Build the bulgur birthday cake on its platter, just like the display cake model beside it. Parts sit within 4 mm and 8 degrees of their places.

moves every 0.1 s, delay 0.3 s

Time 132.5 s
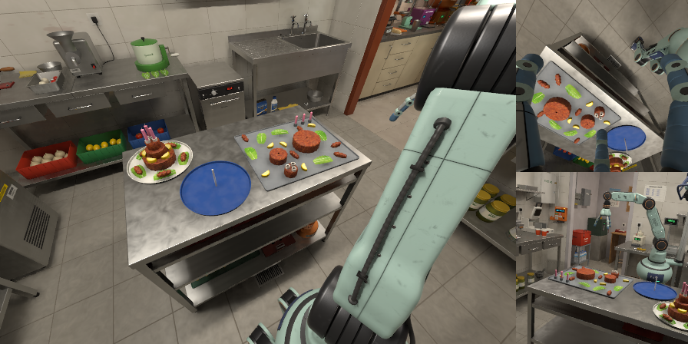C546 R613576370501600499423500436142t500418647i571541647m429541647e555519306 E458546

hold
B500499500
B501496500
B501493501
B502489501
B503485501
B503482501
B504478501
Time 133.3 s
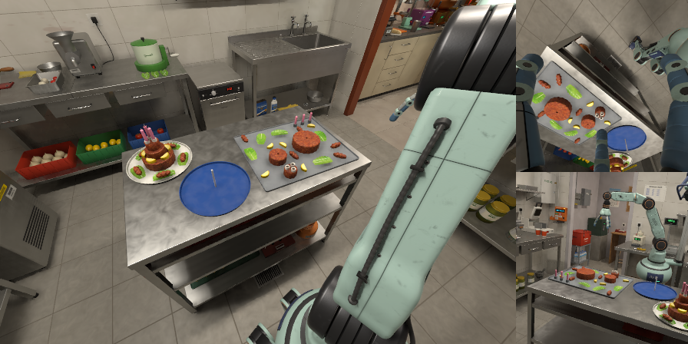C546 R613576370501600499423500436142t500418647i571541647m429541647e556519307 E458546

B504475502
B505473502
B505471502
B506468502
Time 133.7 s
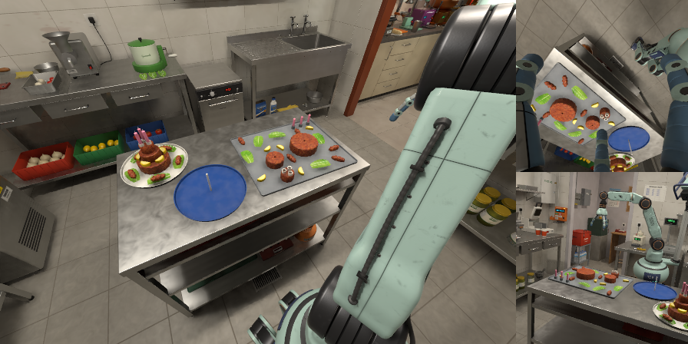C546 R613576370501600499423500436142t500418647i571541647m429541647e555519306 E458546

B506466503
B507465503
B507463502
B507462502
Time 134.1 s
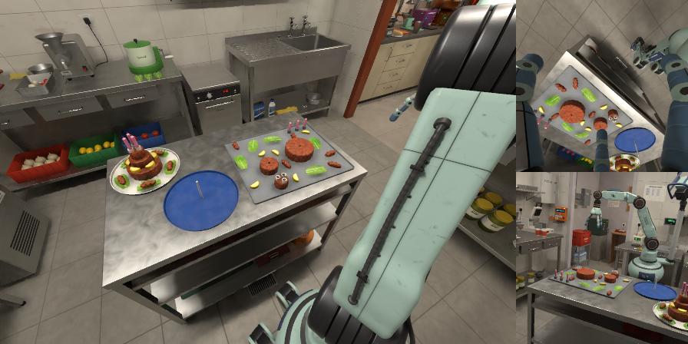C546 R613576370501600499423500436142t500418647i571541647m429541647e557519308 E458546

B506462503
B507462503
B507461503
B507462503
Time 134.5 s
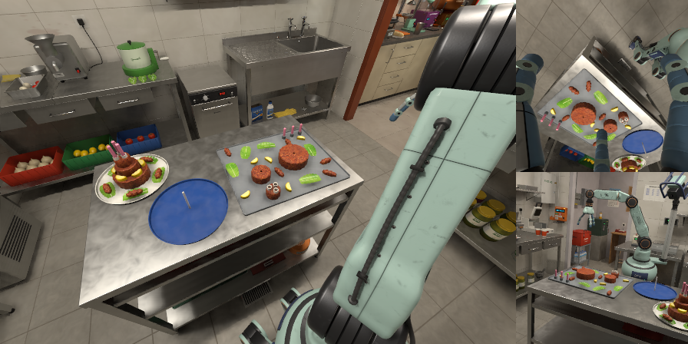C546 R613576370501600499423500436142t500418647i571541647m429541647e556519308 E458546

B507463502
B506464502
B506466502
B506468503
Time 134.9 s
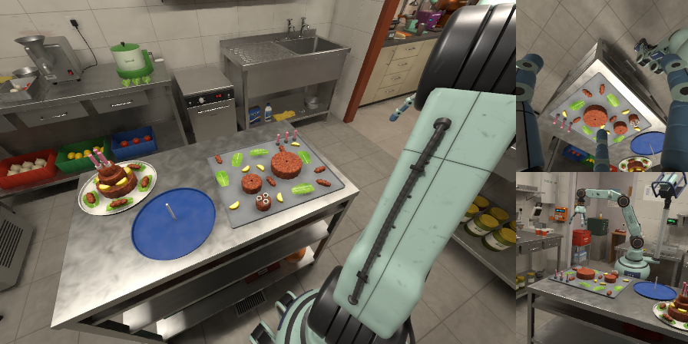C546 R613576370501600499423500436142t500418647i571541647m429541647e555519306 E458546

B506469502
B505472502
B504475502
B504478502
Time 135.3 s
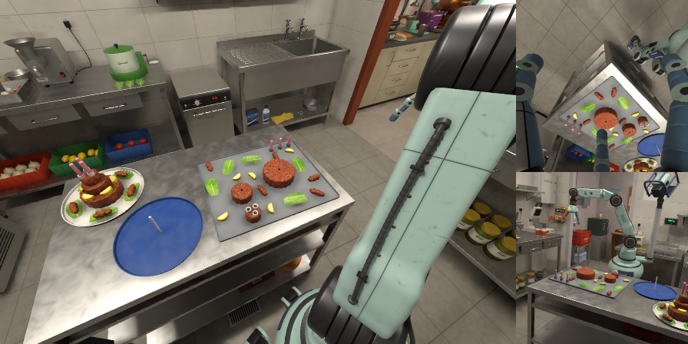C546 R613576370501600499423500436142t500418647i571541647m429541647e556519308 E458546

B503481501
B503484501
B502488501
B502492501
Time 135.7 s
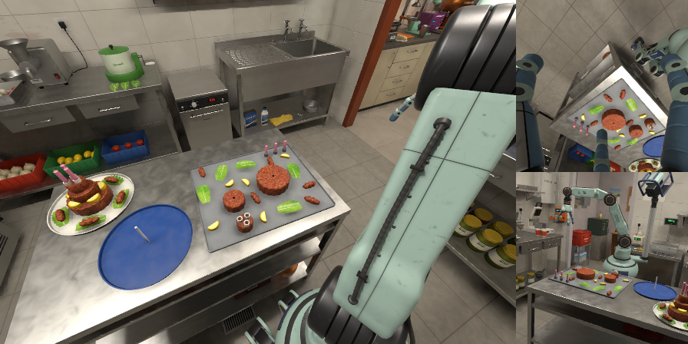C546 R613576370501600499423500436142t500418647i571541647m429541647e555519306 E458546

B501495500
hold
hold
hold
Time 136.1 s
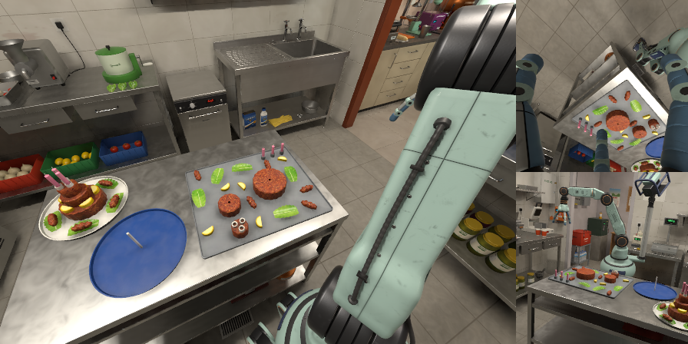C546 R613576370501600499423500436142t500418647i571541647m429541647e555519306 E458546

hold
hold
E501500
E514503
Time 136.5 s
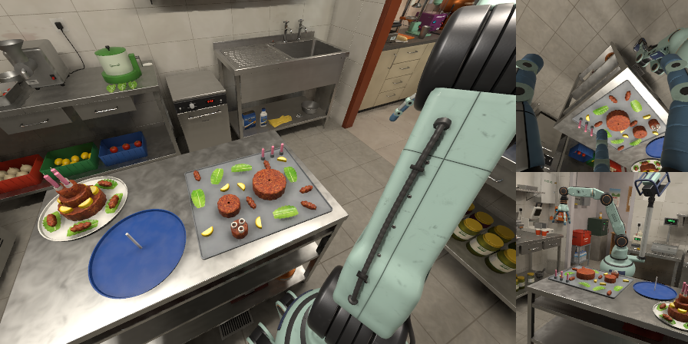C546 R613576370501600499423500436142t500418647i571541647m429541647e555519306 E458546

E540510
E567516
E580520
E572517
hold
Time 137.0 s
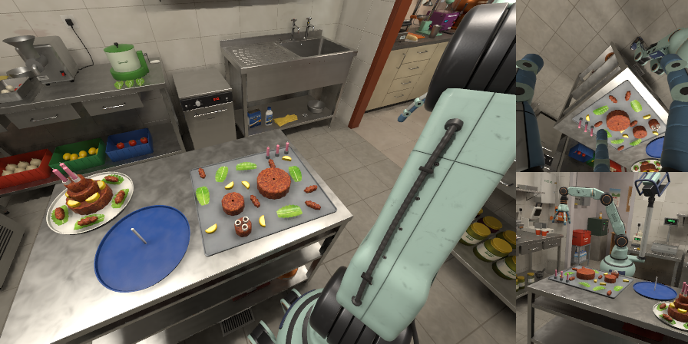C548 R630575354501600499415500447142t500418647i571541647m429541647e564518298 E466548

hold
hold
hold
hold
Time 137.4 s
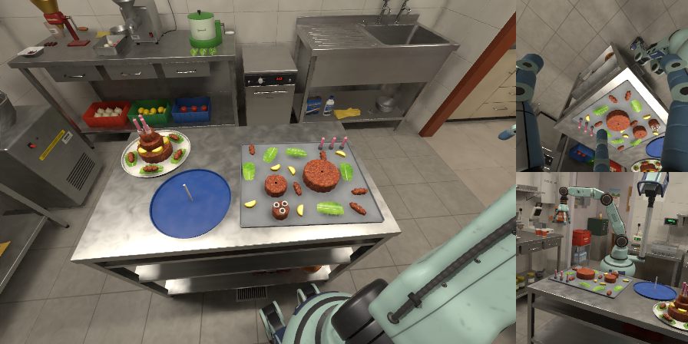C551 R655574320500600499405500468142t500418647i571541647m429541647e578517281 E480551

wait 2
R492498502t500508500i493496500m507496500
R483498504t500512500i490494500m510494500
R472508505t500511500i490495500m510495500
R464519507t500509499i491495499m509495499
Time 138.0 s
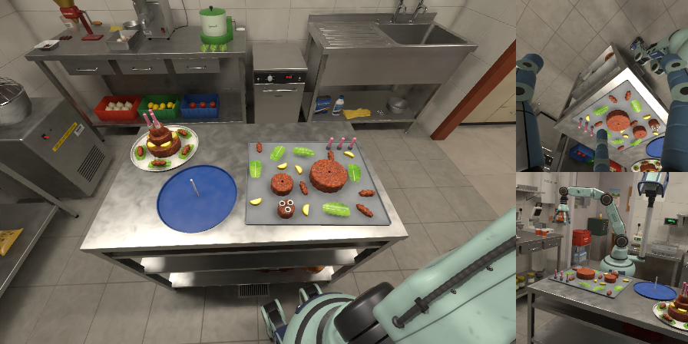C551 R656574318500600499405500470142t500418647i571541647m429541647e577517280 E480552

R460527507500499500500t500506500i491495500m509495500
R460530507t500505500i491494500m509494500
R460532507t500505500i490494500m510494500
R461532508t500507500i490494500m510494500
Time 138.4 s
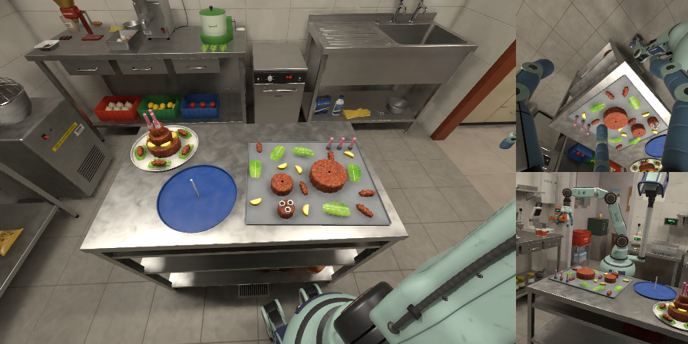C551 R643579321501600499405500469118t500432647i558533647m442533647e566513278 E480552

R460533508501499501500t500508500i490495500m510495500
R460534508t500508500i491495500m509495500
R460534508t500508500i496498500m504498500
R460535508t500508500i497498500m503498500
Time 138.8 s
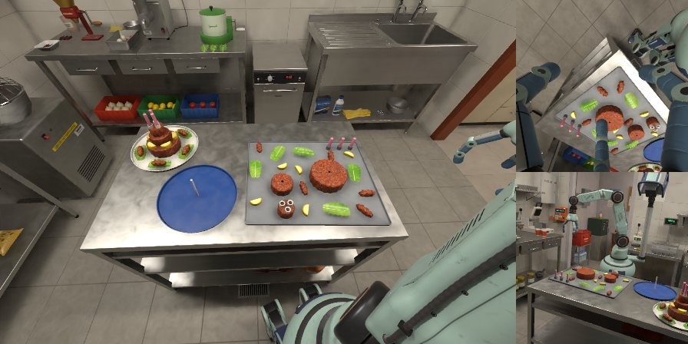C551 R625594324501600499405500469096t500440647i546527647m454527647e556510275 E480552

R461535508500499500500t500509500
R462535508t500499500i495497500m505497500
R461536508t500500499i494496499m506496499
R460536507501499501500t500502500i498499500m502499500
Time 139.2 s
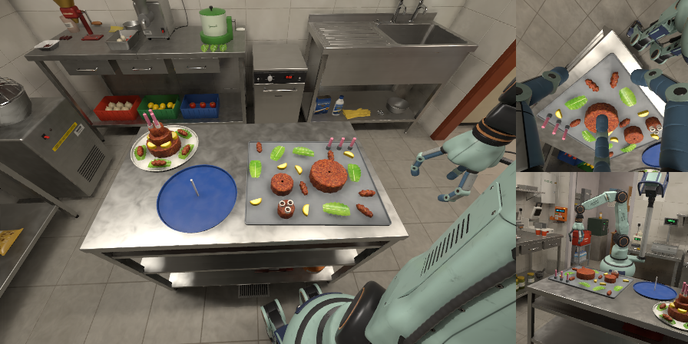C551 R608609328501600499405500468080t500450647i540523647m460523647e551509274 E480552

R461536507t500507499i497499499m503499499
R462535507t500501500i502501500m498501500
R461534507t500502500i503502500m497502500
R462533507
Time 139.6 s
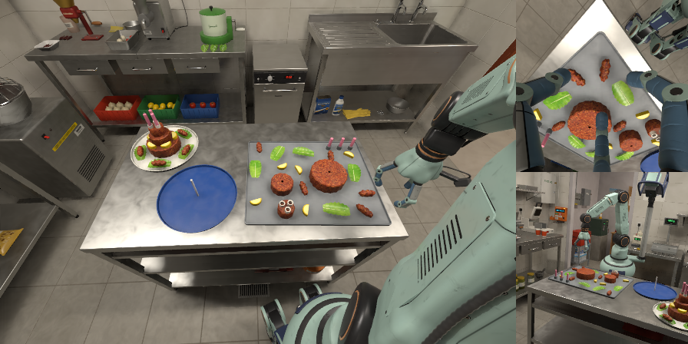C551 R591625331501600499406500466071t500452646i536521646m464521646e549510277 E480552

R465529507501499501500
R470526506
R479520505
R487515503
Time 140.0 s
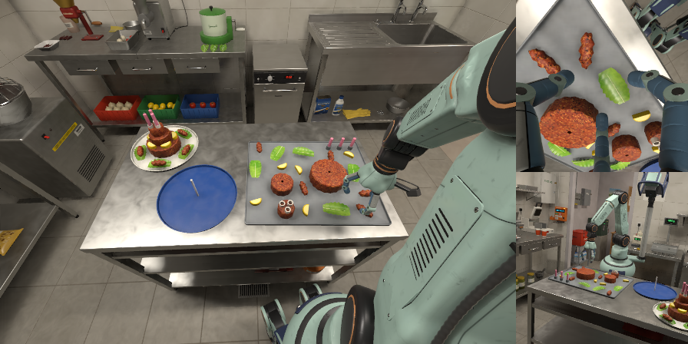C551 R574640335501600499406500466073t500455646i538522646m462522646e549513284 E480552

R493508502
hold
R500500500
hold
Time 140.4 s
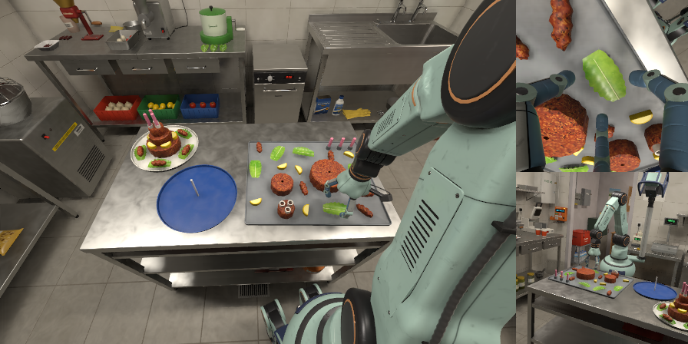C551 R566648337500600500406500465073t500455646i539523646m461523646e548515289 E480552

R500501500
R500507500
R501513500
R501515500
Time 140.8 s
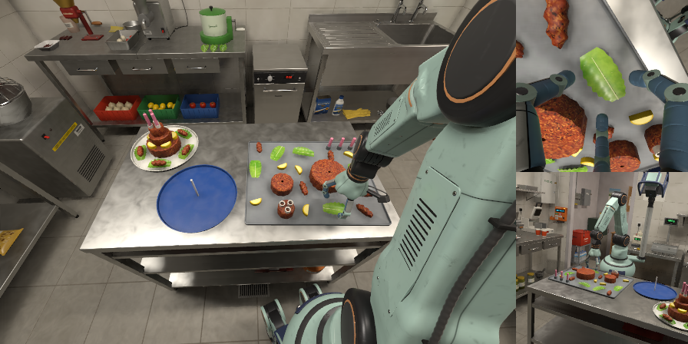C551 R566648337500600500406500465073t500455646i539523646m461523646e548515289 E480552

R500513500
R500510499
R500506500
R500503500
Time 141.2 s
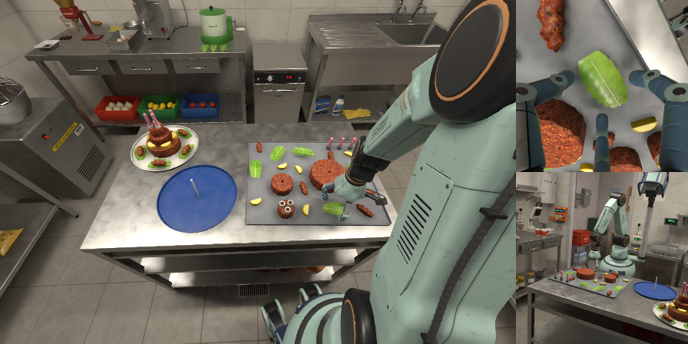C551 R566654337500600500406500465073t500455646i539523646m461523646e549517294 E480552

hold
hold
Rt500512500i490494500m510494500
hold
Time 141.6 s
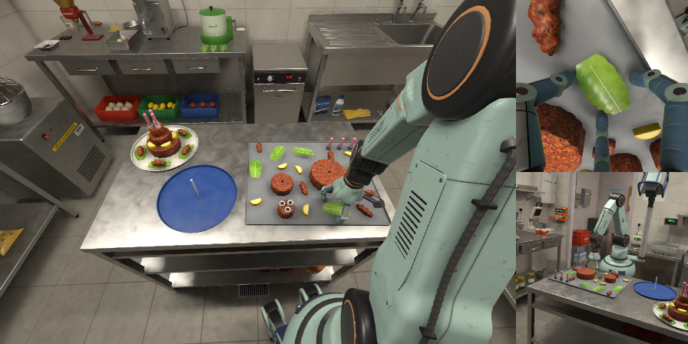C551 R566655337500600500406500465073t500455646i539523646m461522646e550518295 E480552

Rt500512500i490494500m510494500
Rt500503500i499500500m501500500
Rt500502499i496498499m504498499
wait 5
R500496500
R500486500
R493476502500501500500
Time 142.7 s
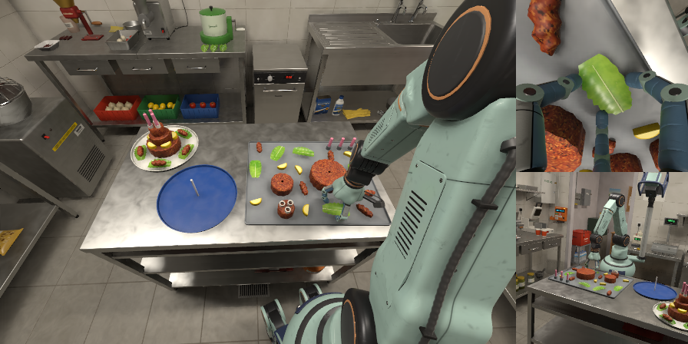C551 R566655337500600500406500465060t500464647i535520646m467519646e550518295 E480552

R481470507500503500500
R467473512500505500500
R456480515499506500500
R450488517499506500500
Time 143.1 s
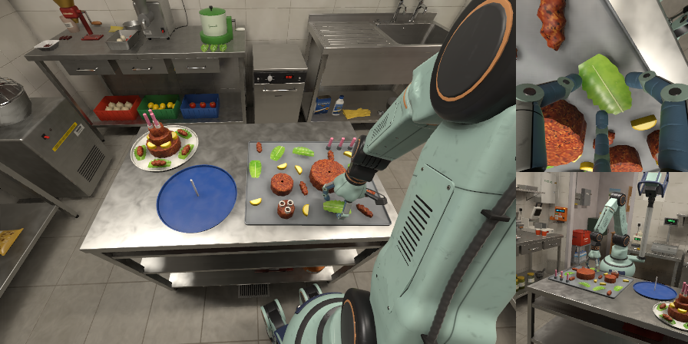C551 R562646338500600500406500467060t500464646i534520646m467519647e547514288 E480552

R447493517500505500500
R447496517500505501500
R447498517500506501500
R448499516500506501500
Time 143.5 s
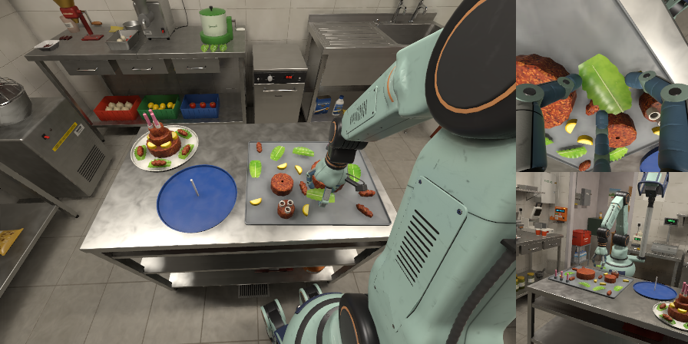C551 R545640344501600500403501475060t500464646i534520646m467519647e541514286 E480552

R446500517500506501500
R448501517500506501500
R449502517500506501500i495497499m504499499
R448503517500505501500
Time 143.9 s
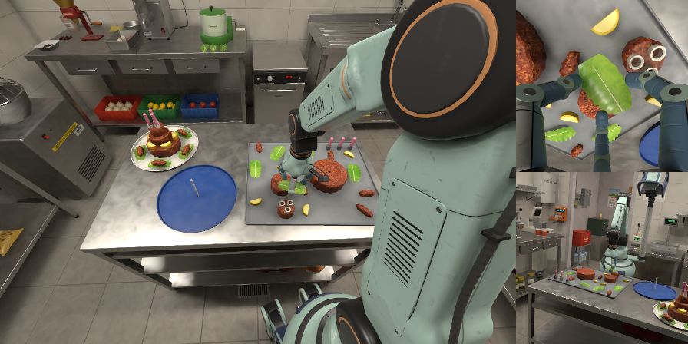C551 R522639352501600500401501483060t500464646i534520646m467519647e534517292 E480552

R448504517500505501500
R448504518501506501500
R447504518501506501500
R446506518500506501500
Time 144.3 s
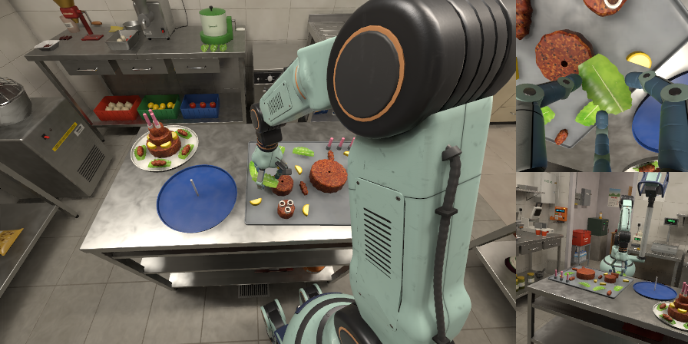C551 R499640360501600499400501491060t500464646i535520646m467519646e525523299 E480552

R446507517500506501500
R451509516501505501500
R458510514501504501500
R468513511500504501500
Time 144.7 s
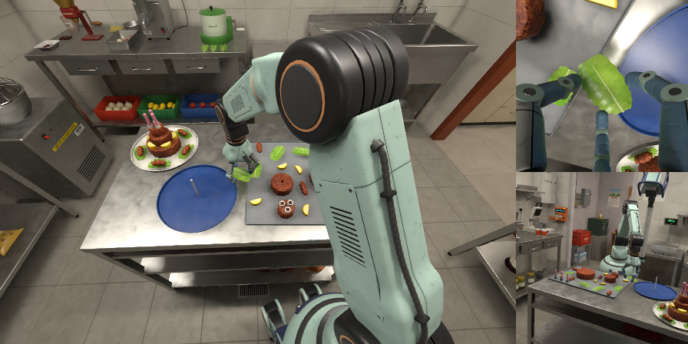C551 R476642368501600499400501501060t500464646i535520646m467519646e513533307 E480552

R480515507
R490512503501501501500
R497506501
hold
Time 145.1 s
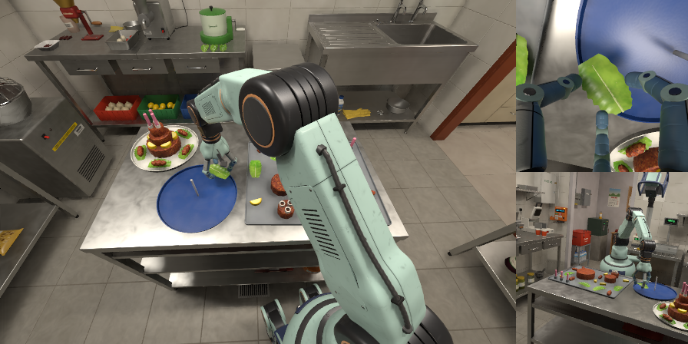C551 R459647373501600499400501507060t500464646i535520646m467519646e504544312 E480552

hold
hold
R501504499504501498500
R502508498508502495500
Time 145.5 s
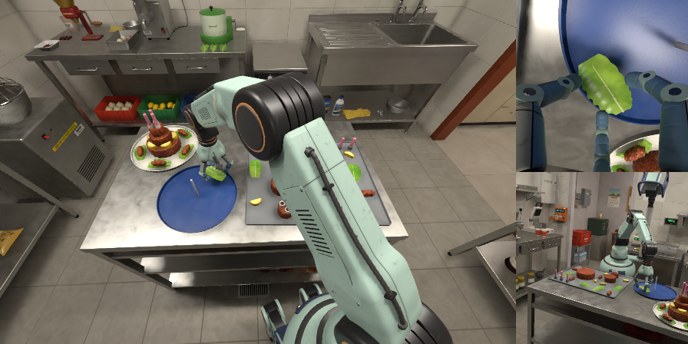C551 R458649374500600500400500508060t500464646i535520646m467519646e504544313 E480552

R501509498507501495500
R500508499505501497500
R500506500
R500503500
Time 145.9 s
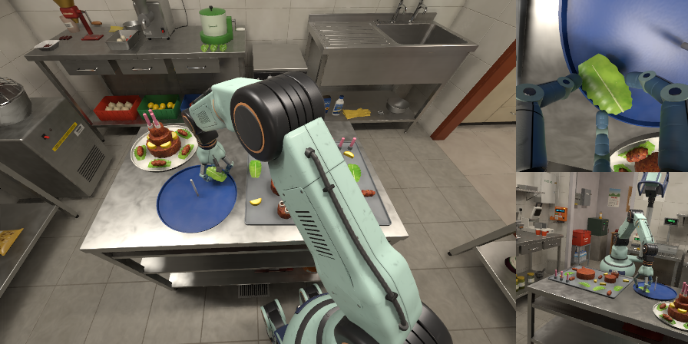C551 R458651374505600507401504509060t500464646i535520646m467519646e502544311 E480552

hold
hold
Ri496498500m503500500
Rt500501500i499499500m501500500
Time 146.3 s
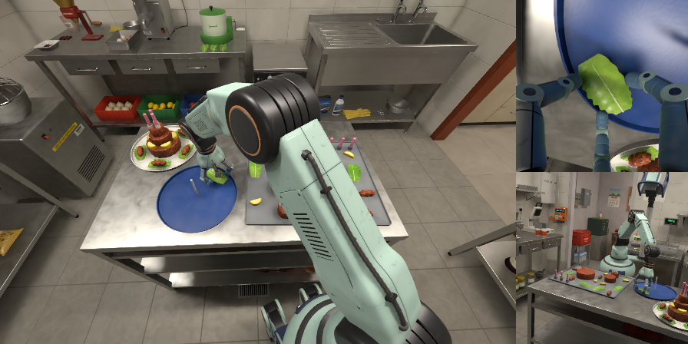C551 R458653374506599510401505510060t500464646i535520646m467519646e502544311 E480552

Rt500499500i501501500m499500500
Rt500496500i503502500m497501500
Rt500496500i503502500m496502500
Rm497502500
Rt500497500i499500500
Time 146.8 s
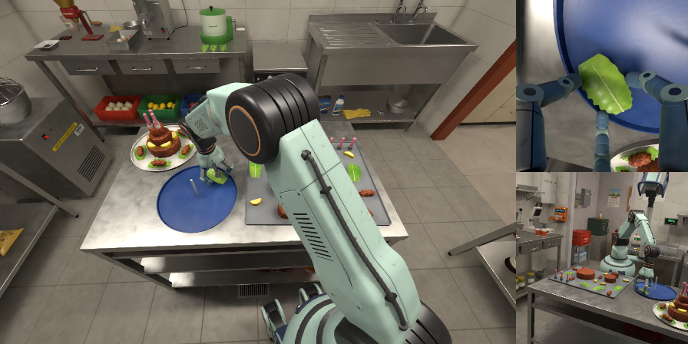C551 R458653374506599510401505510062t500463647i536520647m466520647e502544311 E480552

Ri499499500
R500499500t500498500
R503491501
R507483503
R520483510499503500500
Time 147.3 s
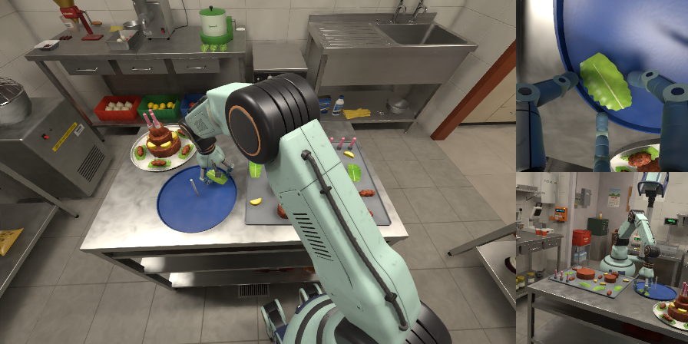C551 R458653374506599510401505510069t500459647i537521647m463521646e502544311 E480552

R534488518498507501500
R543492523498508502500
R546494525498509502500
R546495525498509502500
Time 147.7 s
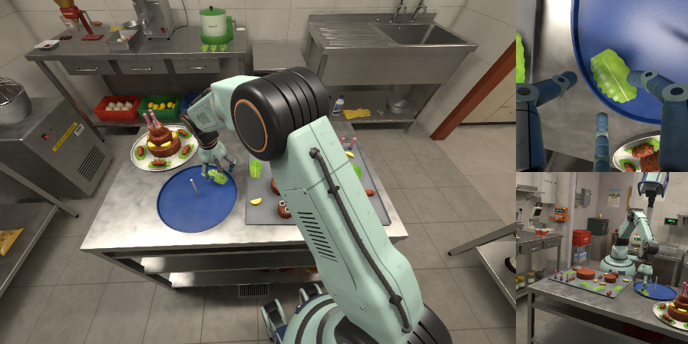C551 R465647377506599509401505513069t500458647i537521647m463521646e507541312 E480552

R545496525498509502500
R546497526498509502500
R546499527498509501500
R545500527499509501500
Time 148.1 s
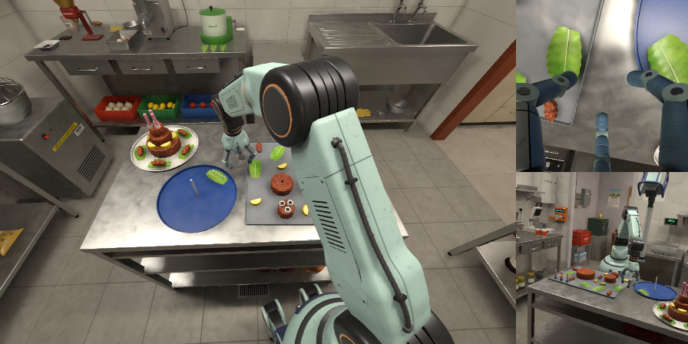C551 R484645387504600505404502526069t500458647i537521647m463521646e517540316 E480552

R544502526499508501500
R540503522498507501500
R535505518498507501500
R525508513499505501500
